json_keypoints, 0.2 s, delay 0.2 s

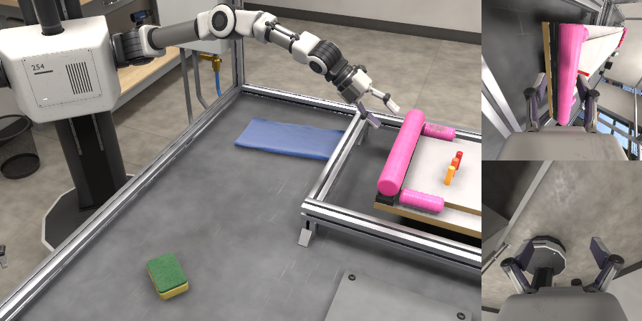R 679 -247 -26, 0 0 -100, 0 -100 0, 96. L 703 798 186, 56 57 -60, 43 43 80, 54. Camera 1560 158 824, -77 22 -60, 30 95 -4
{"right": {"points": [679.5, -246.9, 94.4, 679.3, -189.1, -25.7, 679.3, -305.1, -25.5]}, "left": {"points": [635.2, 730.3, 258.7, 718.6, 813.9, 216.1, 686.9, 782.2, 156.7]}}

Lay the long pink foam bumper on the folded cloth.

{"right": {"points": [679.7, -246.9, 94.0, 679.6, -189.0, -26.0, 679.6, -305.0, -25.9]}, "left": {"points": [646.6, 742.6, 222.5, 734.8, 830.4, 205.4, 712.5, 808.2, 138.0]}}
